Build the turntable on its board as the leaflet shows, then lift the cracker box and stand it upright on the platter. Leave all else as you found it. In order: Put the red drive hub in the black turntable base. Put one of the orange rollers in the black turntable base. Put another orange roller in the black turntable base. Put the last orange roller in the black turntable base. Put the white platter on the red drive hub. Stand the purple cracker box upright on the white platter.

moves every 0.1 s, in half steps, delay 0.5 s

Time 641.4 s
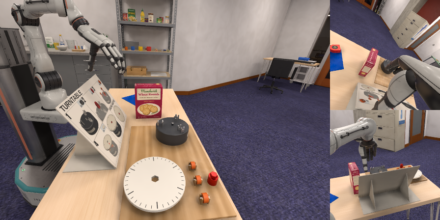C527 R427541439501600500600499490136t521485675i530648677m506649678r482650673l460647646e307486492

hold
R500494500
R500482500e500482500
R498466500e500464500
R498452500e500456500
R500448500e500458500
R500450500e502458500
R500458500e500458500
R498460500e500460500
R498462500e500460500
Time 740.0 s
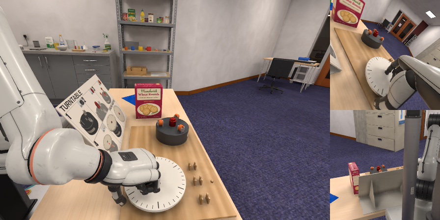C527 R485604325512599508579486560061t522510676i522623678m509561605r486557594l470555584e394477342

Rt500506500i501491500m500500499r500501498l500500499
Rt500513499i501484500m500500496r500500496l501500496
Rt500518499i501480500m500500495r500500496l501501496
Rm500500495r500500496l501501496
Rt501517499i502479499m500500495r500500496l501501496
Ri502479499m500500496r500500496
Rm500500496r500501496l500501497
Rm500500496r500501496l500501497
Rm500500496r500501496l500501497
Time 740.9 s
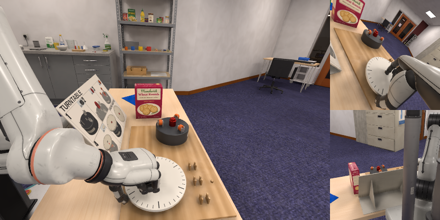C527 R485604325512599509579485560053t522517676i521621678m509562601r486557591l470556581e394477342

R498504500496498504500m501500496r500501496l500501497
R498504500494498506500m500501497
R498504502494500506500r499502498l500501498
R498504502494500506500m500502498l500501499
R498504502494500506500
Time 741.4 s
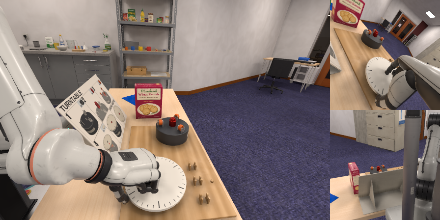C527 R485604325512599509579485559052t522518677i521621678m509562595r486558585l470557576e394477342

R498504502495500508500r500502499
R498504502495498508500
R498504502493498509500
hold
R496504502492500507500
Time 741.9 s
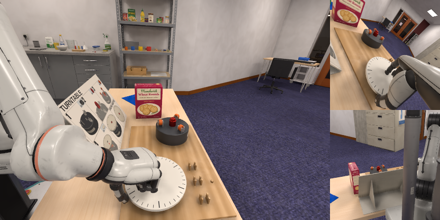C527 R485604325510599507579488560053t522518677i521621678m509563590r486559580l469559572e394477343

R498504500493500509500
hold
R498504500495498508500
R498506500495498508500
R496506500494500506500
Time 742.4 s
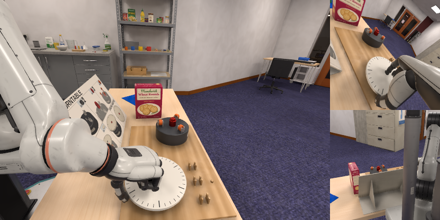C527 R485603326507600505579492560054t522517677i521621678m509564589r486561580l469559572e394476344

hold
hold
R496506500494500506500
R496506500495500508500
R496506502493500509500
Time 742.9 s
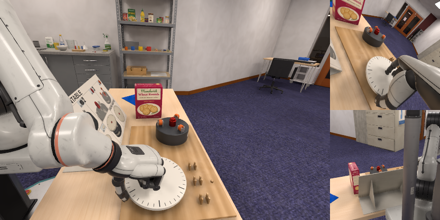C527 R485603326504600503579496561054t522517677i521621678m509564589r486561580l469559572e394476345

R496506500493498509500
R496504500493498509500
R496506500495500508500
R496506500495500508500
R498504500493498511500
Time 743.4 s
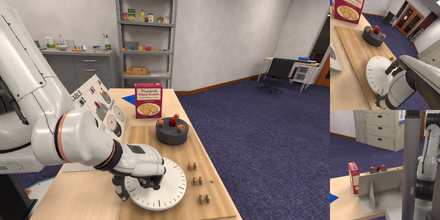C527 R485602326502600501580497560054t522517677i521621678m509564589r486561580l469559572e394476346

hold
R496504502493500509500
hold
R494506500
hold
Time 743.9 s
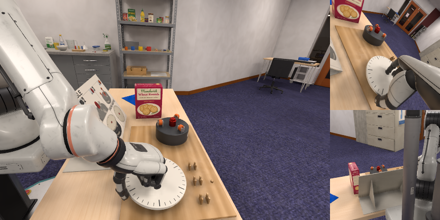C527 R485602326499600499580501560054t522517677i521621678m509564589r486561580l469559572e394476346

hold
Rt501526496i502471497m500500501
Rt501532495i503465496
Rt501533494i503464495
Rm500500499
hold
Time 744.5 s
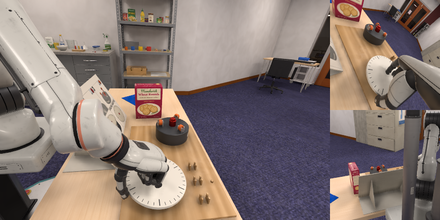C527 R486601326497600497580505560053t522518677i521620678m509564589r486561580l469559572e394476347

R496502500
R496500498498500504500
R496498498500500502500
R496498498500500500500
R496496500500500498500
R496496498502498496500
R498494498
R500492500502500496500
R500492500504500496500
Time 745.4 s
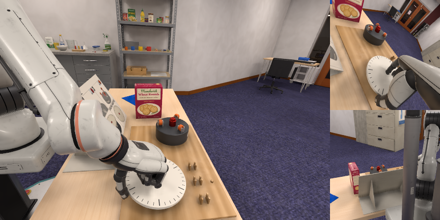C527 R485601326497600498580504560052t522518676i521620678m509564589r486561580l469559572e394476347

R496494498504500496500
R498496498504500496500
hold
hold
hold
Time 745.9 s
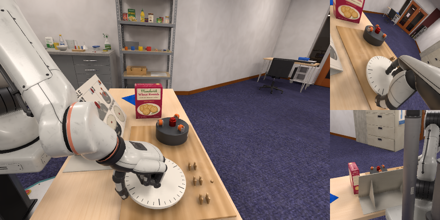C527 R485601326500600499579501561052t521518676i521620678m509564589r486561580l469559572e393475347

hold
hold
hold
hold
hold
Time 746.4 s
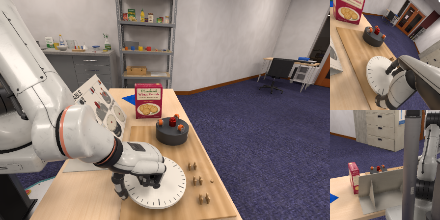C527 R485601325501600501579499561052t521518676i521620678m509564589r486561580l469559572e393475346

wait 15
R498494502502500496500
R498490502
R496482500502502496500
R496474500502502496500
R496468502504502494500
R498458502504502494500
R498454498503500492500
R498454498505500492500
R496458502505502492500
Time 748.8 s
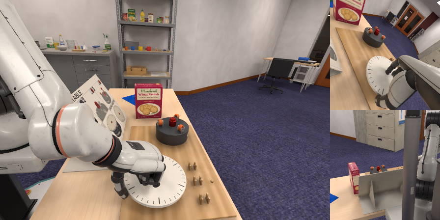C527 R485599325503600501580497561052t521518676i521620678m509564589r486561580l469559572e392475347

R496458506504502494500
R499462512504502494500
R501470514504500494500
R504478524504500496500
R506482532
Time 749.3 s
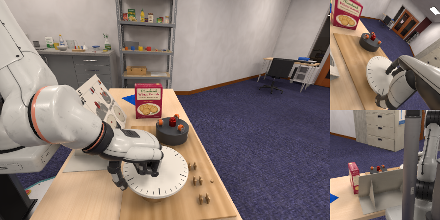C527 R485589325509600504580491559052t521518676i521620678m509564589r486561580l469559572e386472349

R507488538502500498500
R505492538
R505494540
R507494544
R509496544
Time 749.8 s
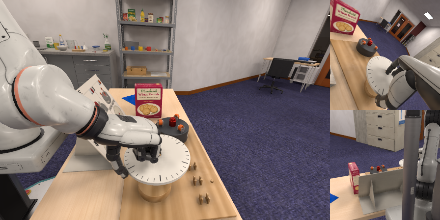C527 R485581329514599506580485558052t521518676i521620678m509564589r486561580l469559572e381470353

R509496544
R507494544
R509494544
R509492542
R507494542
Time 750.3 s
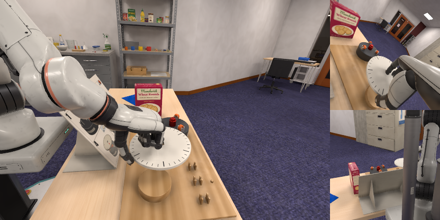C527 R487580340514599506580485558052t521518676i521620678m509564589r486561580l469559572e379469357

R507494542
R507496544
R507494544
R507494544
R509494542
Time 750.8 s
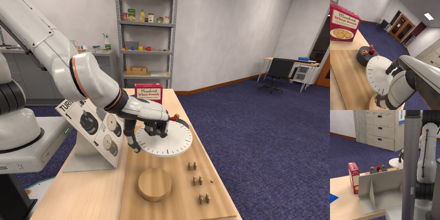C527 R490579352514599506580485558052t521518676i521620678m509564589r486561580l469559572e378468360

R509494542
R509494542
R509496542
R509496542
R509494542
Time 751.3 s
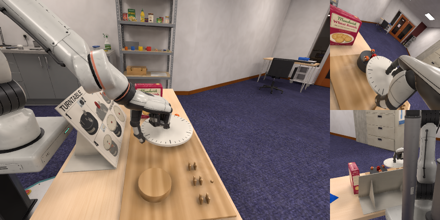C527 R493579363514599506580485558052t521518676i521620678m509564589r486561580l469559572e377467363

R509494542
R509496542
R507494542
R507492540
R507492540t503533495
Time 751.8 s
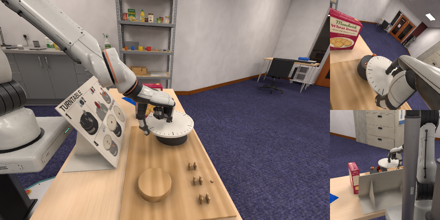C527 R496579375514599506580485558052t521518676i521620678m509564589r486561580l469559572e377467365

R507496540
R505500538
R506504534
R504508528
R501512520
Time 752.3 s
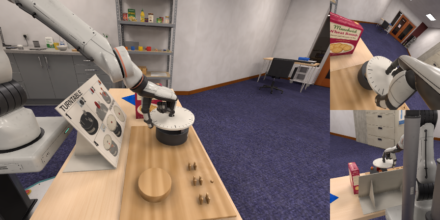C527 R498578386514599506580485558052t521518676i521620678m509564589r486561580l469559572e378467367

R501512510
R500510504
R498506502
R498502502
hold
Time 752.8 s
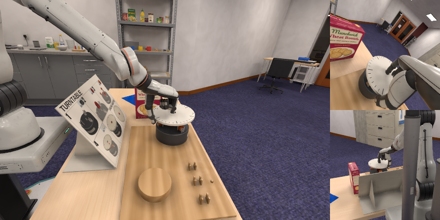C527 R500580396514599506580485558052t522518676i521620678m509564589r486561580l469559572e381468369

hold
hold
hold
hold
R498494498
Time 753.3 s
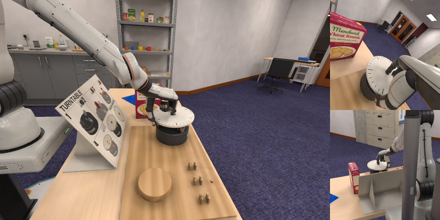C527 R501584398514599506580485558052t522518676i521620678m509564589r486561580l469559572e383469369

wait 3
R498496498
R498498498
R498500498
R498502498
hold
R500500500
hold
R498498500
